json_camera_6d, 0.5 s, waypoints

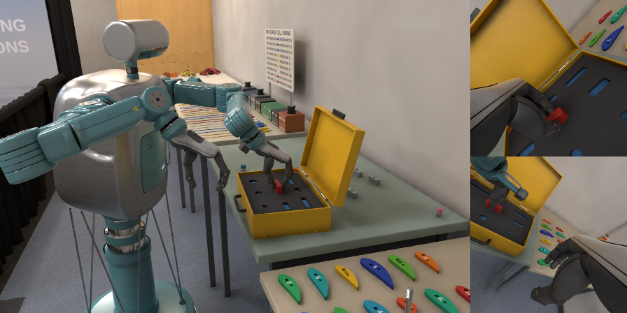R -69 65 945, 5 94 33, 98 2 -21, 50, tips 15 14 125, 21 80 125, 4 80 125. L 128 81 1166, 6 94 34, -99 9 -10, 9, tips 15 -33 124, 21 -57 125, 4 -58 125. Base. Camera 1347, -5 -94 -33
{"right": {"position": [-0.069, 0.065, 0.945], "rotation": [0.201, -0.330, 0.922, 0.978, 0.023, -0.205], "gripper": 0.050, "thumb": [0.015, 0.014, 0.125], "index": [0.021, 0.080, 0.125], "middle": [0.004, 0.080, 0.125]}, "left": {"position": [0.128, 0.081, 1.166], "rotation": [0.124, 0.327, -0.937, -0.991, 0.094, -0.098], "gripper": 0.009, "thumb": [0.015, -0.033, 0.124], "index": [0.021, -0.057, 0.125], "middle": [0.004, -0.058, 0.125]}, "base": [0.000, 0.000, 0.000]}

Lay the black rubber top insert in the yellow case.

{"right": {"position": [-0.069, 0.065, 0.945], "rotation": [0.201, -0.330, 0.922, 0.978, 0.023, -0.205], "gripper": 0.050, "thumb": [0.015, 0.014, 0.125], "index": [0.021, 0.080, 0.125], "middle": [0.004, 0.080, 0.125]}, "left": {"position": [0.127, 0.078, 1.164], "rotation": [0.124, 0.328, -0.937, -0.991, 0.094, -0.098], "gripper": 0.018, "thumb": [0.015, -0.029, 0.123], "index": [0.021, -0.062, 0.125], "middle": [0.004, -0.062, 0.126]}, "base": [0.000, 0.000, 0.000]}
